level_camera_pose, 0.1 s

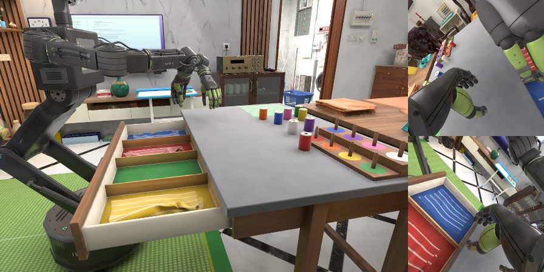R -123 209 1053, 0 100 1, -43 0 90, 52, tips 15 13 124, 21 79 125, 4 80 125, -13 81 121, -28 83 110. L 15 235 1115, 0 100 0, -43 0 90, 62, tips 15 -8 124, 21 -85 125, 4 -85 125, -13 -86 122, -28 -88 109. Base. Camera 1041, -1 33 94, 100 2 0
R469552513500600501457500590052t500500500i500500500m500500500r500500500l500500500 L504559529500600500457500590062t500500500i500500500m500500500r500500500l500500500 B500500500

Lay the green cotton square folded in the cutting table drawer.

R469552513500600501457499590052l500499500 Ll500501500 B529549483
